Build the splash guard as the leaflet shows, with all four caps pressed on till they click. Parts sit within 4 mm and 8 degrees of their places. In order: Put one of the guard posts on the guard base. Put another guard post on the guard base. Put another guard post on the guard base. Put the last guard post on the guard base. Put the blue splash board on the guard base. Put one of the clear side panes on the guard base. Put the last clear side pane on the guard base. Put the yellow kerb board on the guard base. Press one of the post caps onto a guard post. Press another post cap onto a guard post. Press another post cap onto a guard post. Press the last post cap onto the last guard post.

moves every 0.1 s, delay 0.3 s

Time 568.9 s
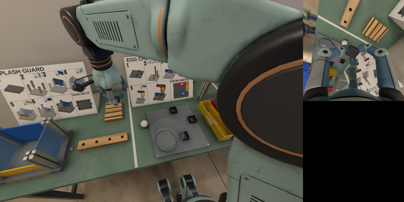C548 R467584323501600505480495598029t500478646i520510646m479510646e533518264 E488548

B502539500
B502539500
B501538500
B501538500
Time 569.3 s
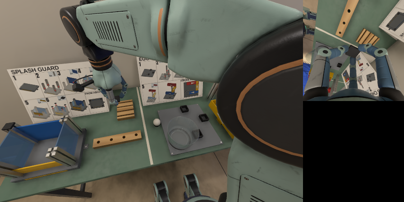C548 R467584323501600505480495598029t500478646i520510646m480510646e533518264 E488548

B502537500
B502536500
B502536500
B501534500
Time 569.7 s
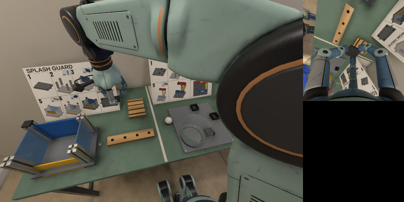C548 R467584323501600505480495598029t500478646i520510646m480510646e533518264 E488548

B501532500
B501530500
B502528500
B502527500
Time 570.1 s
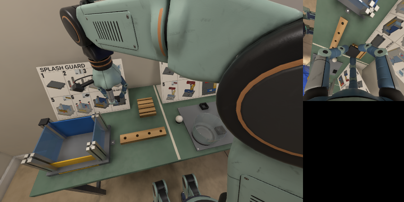C548 R467584323501600505480495598029t500478646i520510646m480510646e533518264 E488548

B501524500
B501523500
B501520500
B501518500
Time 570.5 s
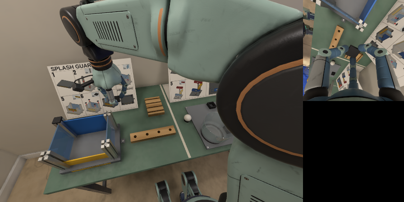C548 R467585323501600505480496598029t500478646i520510646m480510646e533518264 E488548

B500516500
B500513500
B500510500
B501508500
